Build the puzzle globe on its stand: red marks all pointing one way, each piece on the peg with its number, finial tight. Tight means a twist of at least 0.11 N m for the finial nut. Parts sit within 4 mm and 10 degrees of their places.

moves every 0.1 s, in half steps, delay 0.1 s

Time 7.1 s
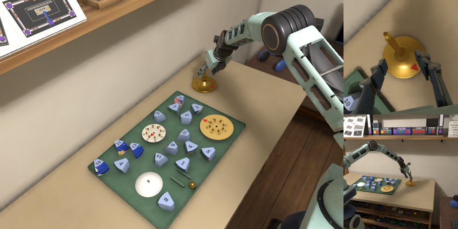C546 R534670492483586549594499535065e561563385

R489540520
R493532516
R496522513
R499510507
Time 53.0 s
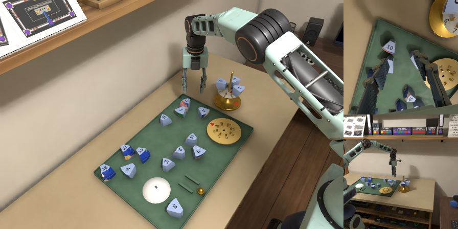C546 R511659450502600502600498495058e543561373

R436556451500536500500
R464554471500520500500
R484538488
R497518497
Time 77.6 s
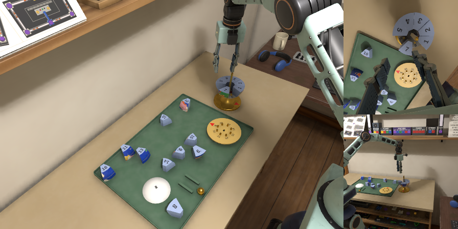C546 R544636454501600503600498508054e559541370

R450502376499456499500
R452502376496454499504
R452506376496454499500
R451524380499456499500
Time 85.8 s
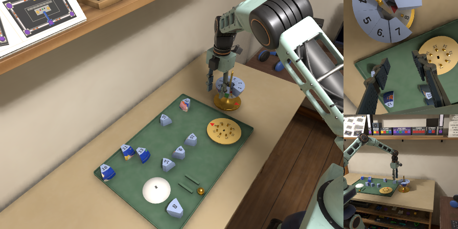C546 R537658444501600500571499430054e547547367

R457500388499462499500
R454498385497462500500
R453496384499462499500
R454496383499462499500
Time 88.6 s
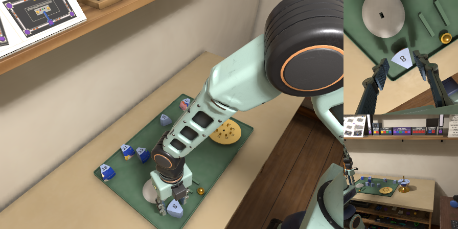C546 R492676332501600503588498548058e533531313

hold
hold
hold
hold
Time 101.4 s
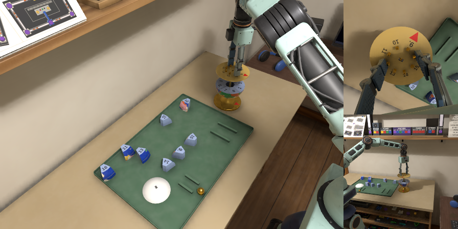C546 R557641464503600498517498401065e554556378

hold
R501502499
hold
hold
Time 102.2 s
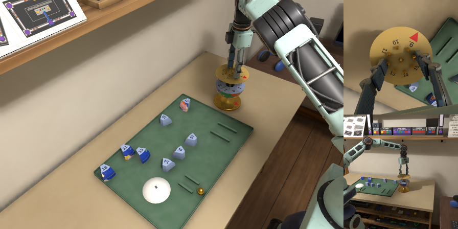C546 R557645464503600498517498401065e553558379

R500548500
R500546500
R500536500e489522503
R500526500e490518502
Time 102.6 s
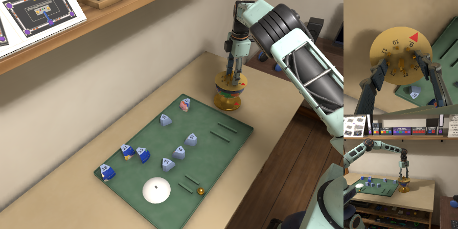C546 R558655464503600498517498401065e553562380

R500516500e497506500
R500508500
hold
hold
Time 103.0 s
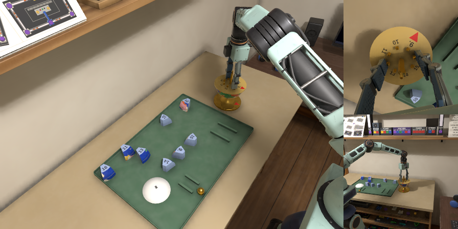C546 R557659464503600499517498401065e551564380

R500502500500500500517
hold
hold
hold
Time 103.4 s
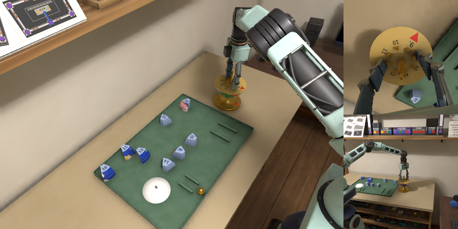C546 R558659464503600499517498401076e551564380

hold
hold
R499494499
R497482494
R487478482500504500500
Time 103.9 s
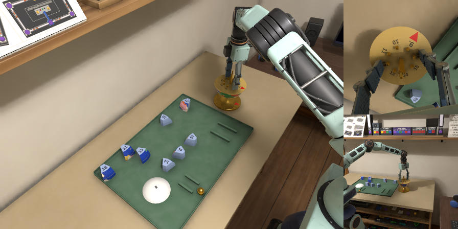C546 R557658464503600499517498401082e551564380

R471486461500508500500
R451496435500510500500
R438498414500514500500
R431496404499516499500
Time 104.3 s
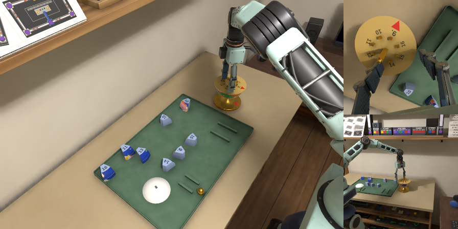C546 R549656453502600499511499401082e546557373

R426496403499516499500e448468421
R423496403499516499500e451472418
R422496402499516499500e459474418
R422498399497516500473e465476418
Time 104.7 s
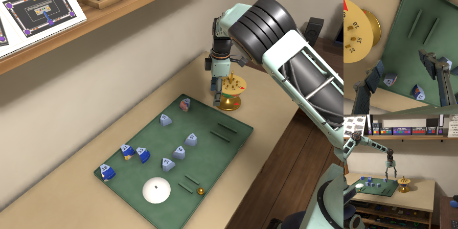C546 R533655432502600499498499400082e535548355

R425502399497516500500
R428502402497516500500
R429502400500516500500
R431506402500516500500
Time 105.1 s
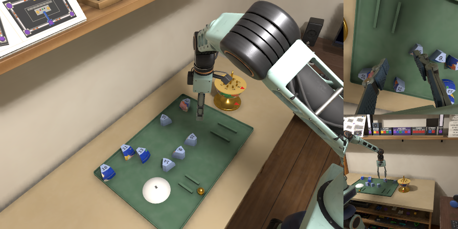C546 R517655411502600498486498401055e528543337

R428520405497516500500
R431544416497514500500
R443568432500512500500e466538460
R463568454500508500500e470540477
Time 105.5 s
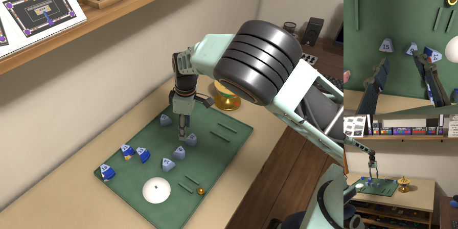C546 R501662391502600498475498403055e523543322

R482552478e481528496
R494528495e492514506
R499510499499500501500e497504506
Re500500503
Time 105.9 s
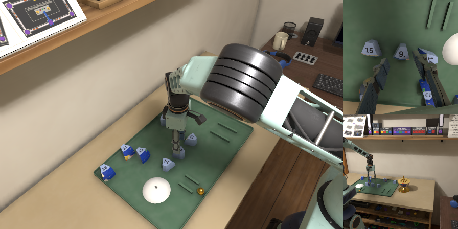C546 R498671387502600498472498404055e519550320

hold
R501500501
hold
R501502501
R500512503
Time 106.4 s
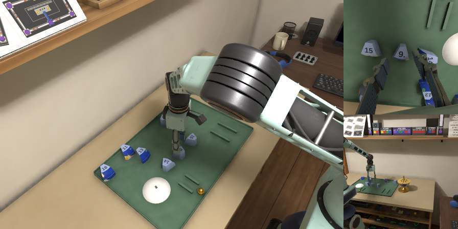C546 R498671387501600497472498404055e519550320

R499526504
R499538504
R499542501
R500532500
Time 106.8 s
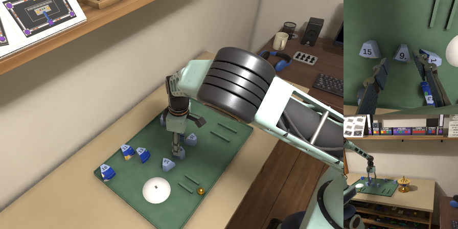C546 R498676388502600497472498404055e517553322

R500516500501500501476
hold
R500500500
hold
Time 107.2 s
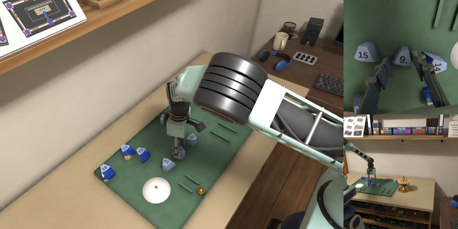C546 R498681388501600498472498404044e516555323

hold
hold
R500498500
R500486500
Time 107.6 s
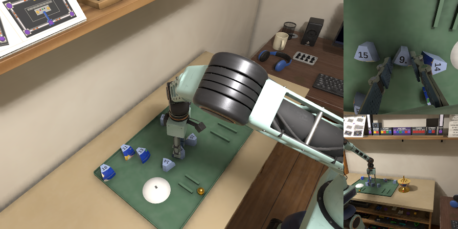C546 R498681388501600498472498404040e516555323

R501468501500498500500
R509450508500486500500
R519440521499472499500
R537438540499450499500
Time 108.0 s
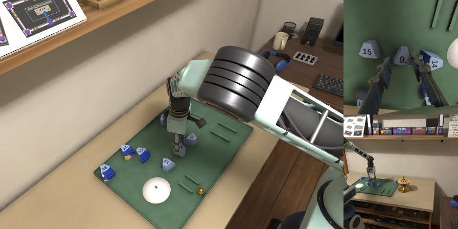C546 R498675388501600498476499403040e518551322

R553440555500430500500
R564440563500418500500e547456550
R569440567499412499500
R566442570499408499500
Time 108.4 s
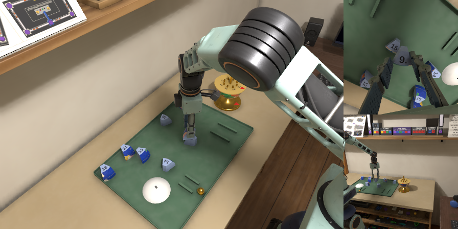C546 R509661399502600499524499403040e527541330

R563446570500408500500
R564462569500410500500
R567480569500410500500
R567494569500410500500
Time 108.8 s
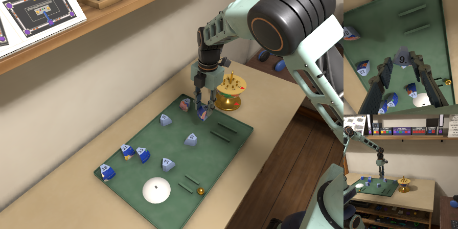C546 R524650415503600500580498440040e540534342

R566498567500410500500
R567498566503410500500
R569498567501410501500e543508554
R566498567500410500500e544512555
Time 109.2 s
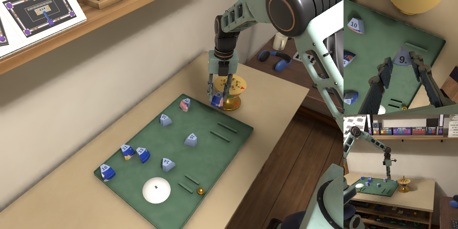C546 R538649430502600502600498504040e550534356

R564502566501410499500e548516557
R566504567503410500500e551518554
R566502565501410501500e551520551
R561502560500416500500
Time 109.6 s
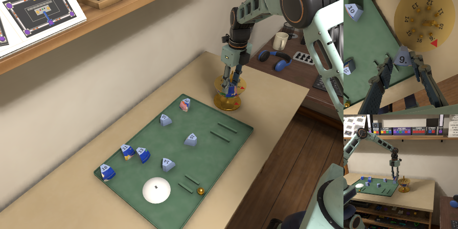C546 R552650445501600503575498566040e561538368

R555502555500424500500
R542500540503442500500
R528498526503464500500
R512498511500484500500
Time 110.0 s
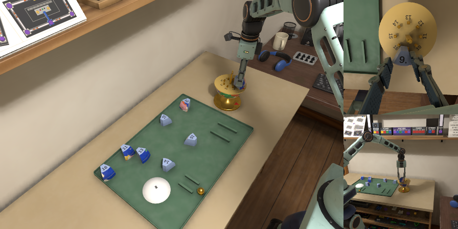C546 R564650456499600502530498596040e571542376

R503500503500496500500
hold
hold
hold
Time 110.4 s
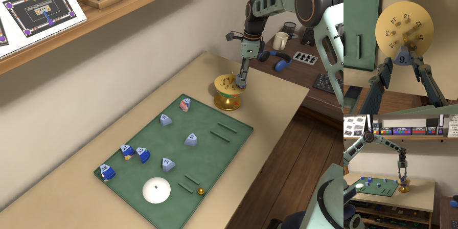C546 R565650458498600503523498597040e572543377

hold
R496502502499498499500
R493504502
R494508503499498499500
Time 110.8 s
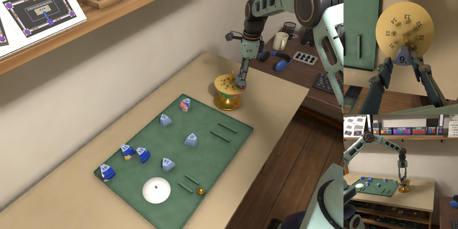C546 R565650458499600502522498598040e572543378

R499510501
R500510500
R500510500
R500506500
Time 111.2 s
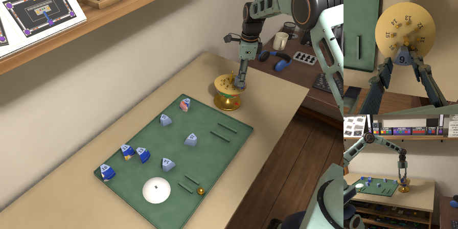C546 R564652458499600502521499598040e571545379

hold
hold
R500502500
R500506500
hold
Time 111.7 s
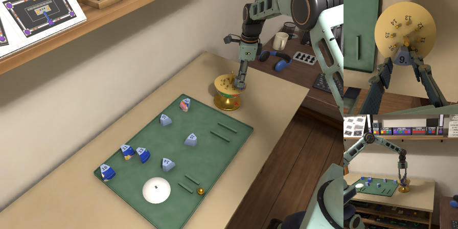C546 R564653458499600502521499598040e571545379

R500502500500500500514
R500500500500500500510
hold
hold
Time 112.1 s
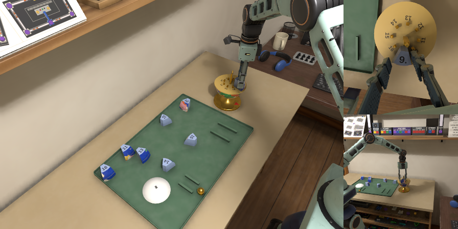C546 R564654458499600502521499598051e571546379

R500496500
R500482500
R497462497
R486438489500504500500
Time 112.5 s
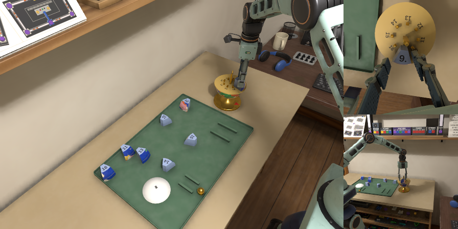C546 R564651458499600502522499598050e571545379

R468426478500508500500
R438436464500514500500
R409460448500520500500
R391484438500524500500
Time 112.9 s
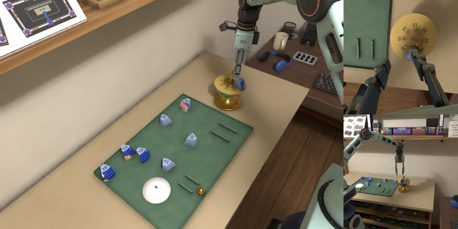C546 R554637452499600502529498596050e569538372

R386496434500524500500
R386502434499524499500
R388502435500524500500
R389502434499524501500e448502459
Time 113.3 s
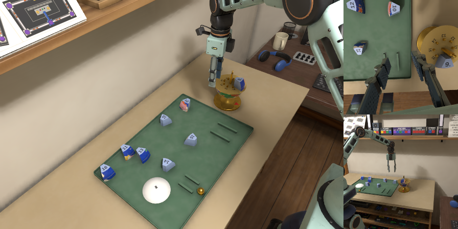C546 R530636438500600503546497589050e558534362

R392502434499524501504
R389504434500524500500
R386502434501524501500
R383500431503524506500
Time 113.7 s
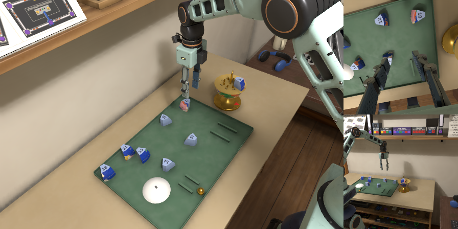C546 R506637424501600503562497579054e547535353

R386500431505526510500
R390504433507526513500
R392514434508524515500
R393538435503522511500
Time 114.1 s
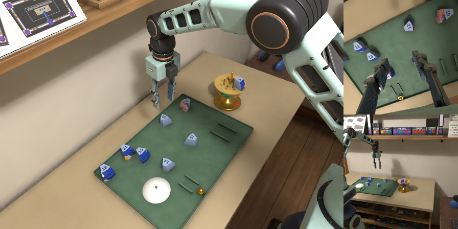C546 R481638410495600508576499565054e538536344

R398562442499522504500
R404578451493520493500
R409584453488518486500
R421592459488516489500
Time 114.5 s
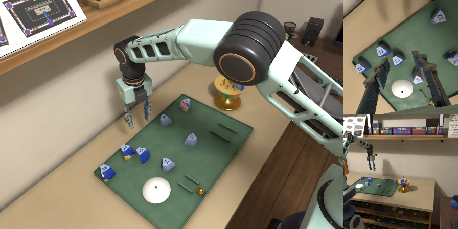C546 R459651397498600506585499552054e526548340

R432596464494514497500
R457578476499510501500
R480552489
R494524500
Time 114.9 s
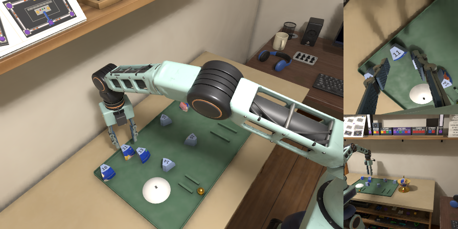C546 R447669391502600502590497544054e515572342

hold
hold
hold
R500500500
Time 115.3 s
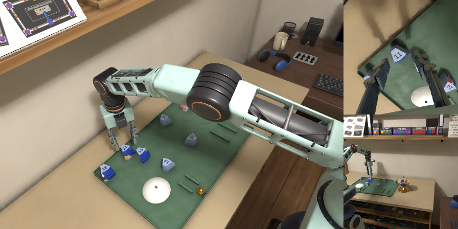C546 R447671391501600502590498544054e515574342

R500504500
R503516500
R503530500
R500542500
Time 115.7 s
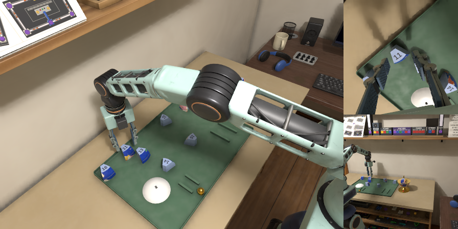C546 R447673391501600502590498545054e515574343

R499542499
R500528497
R500510500501500501476
R500502500
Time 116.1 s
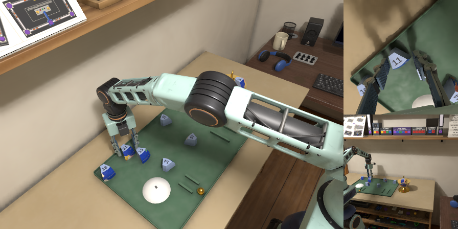C546 R447681390501600502590498545054e514578343

hold
hold
hold
hold
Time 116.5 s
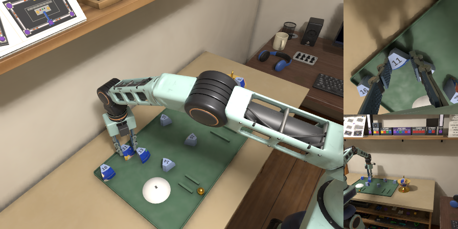C546 R447681391501600503590498545041e514578343

R501494499
R501478499
R503452503
R512416511500496500500e510450493
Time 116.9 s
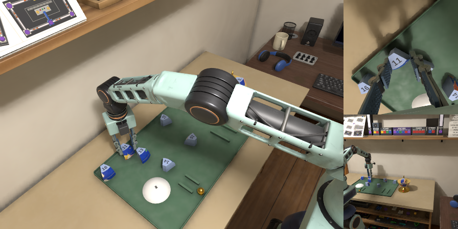C546 R447678390501600503590498545040e514576342

R528390523500488500500
R546386538499480499500
R562394550503474503500
R569408549513472512500
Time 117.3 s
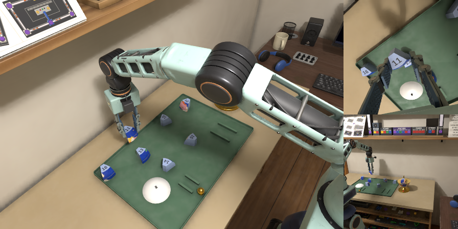C546 R454655397500600503584499554040e519562342

R572416543520474522500
R578420549517470514500
R587424562507464498500
R591448572500462489500
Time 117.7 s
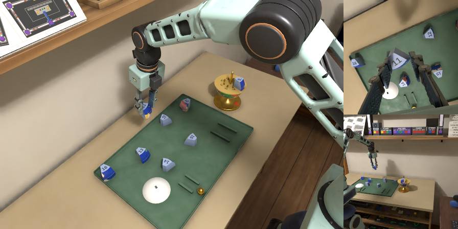C546 R471637407486598514570500572040e535537339

R599474576497460486500
R604492579495456485500
R604500582494456486500
R603502580494456489500
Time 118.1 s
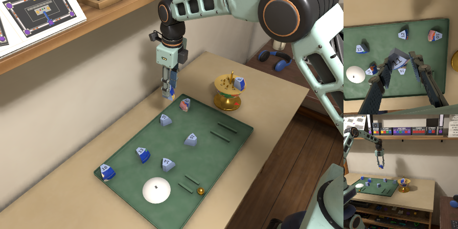C546 R492632423493599507544496590040e544534350

R600500578494458489500e527522556
R601500576497458492500e530520550
R600500578498456496500
R604498579501456499500
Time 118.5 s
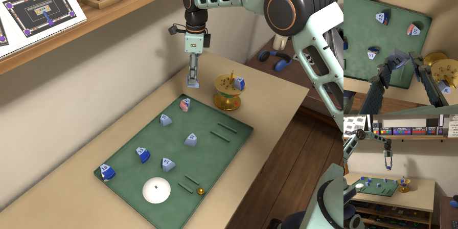C546 R514632440498600502513498599040e551538362

R601496579500456500500
R601498579501456499500
R601500579500456500500
R603500578500456500500
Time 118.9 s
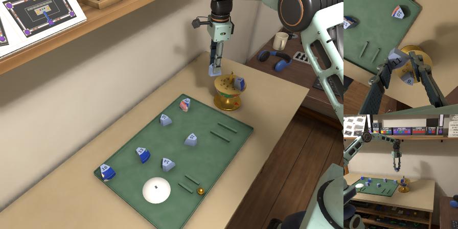C546 R536631457498600501480498598040e562543373

R601500579501458501500
R587512568503464500500
R571528553501470499500
R542554531501480499500
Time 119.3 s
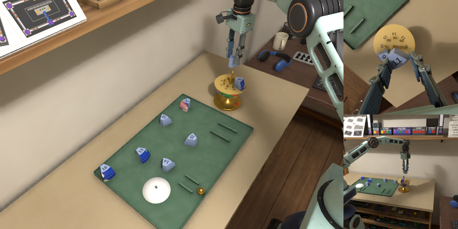C546 R556633472497600501452498588040e574554385

R519578515
R506572505
R500550500
R499522499
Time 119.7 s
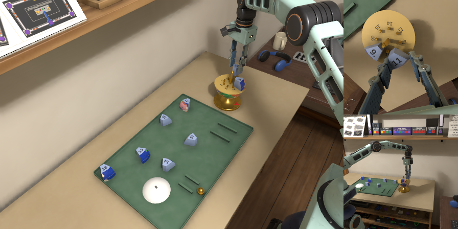C546 R561647475497600500447498585040e577562390

R499508499
hold
hold
R499502499499498501500
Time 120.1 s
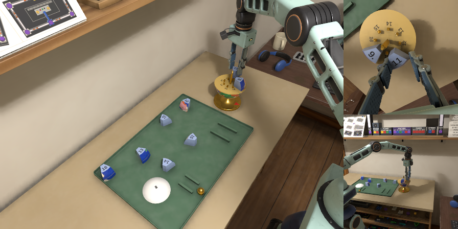C546 R561649475497600501447498585040e576562390

R500508497
R501512499
R500512500
R500512500
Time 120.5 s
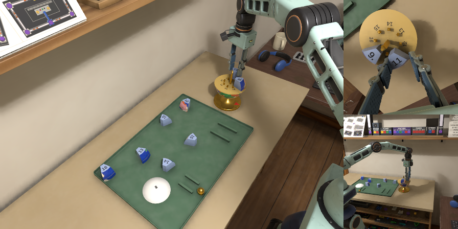C546 R561651475497600500446498584040e577563390

R501510499
R501506499
R500500500
hold
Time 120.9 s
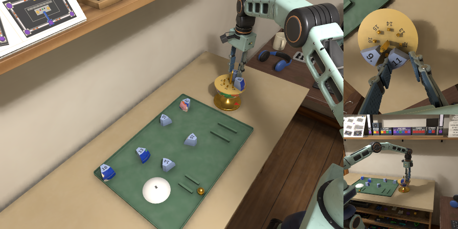C546 R561653474497600500446498584040e577563390

hold
R500504500
R500506500
hold
R500502500500500500514
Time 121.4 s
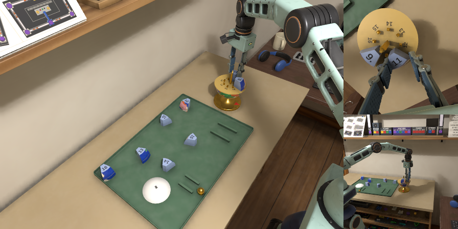C546 R561654474497600500446498584040e577564390

R500500500500500500510
hold
hold
R500498500
R499482499
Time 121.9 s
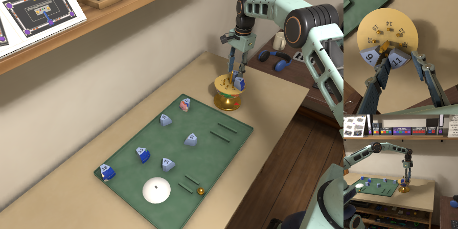C546 R561654474497600500446498584050e577564390

R497462497
R490436490500502500500
R478422479500504500500
R453432456500510500500e472438460
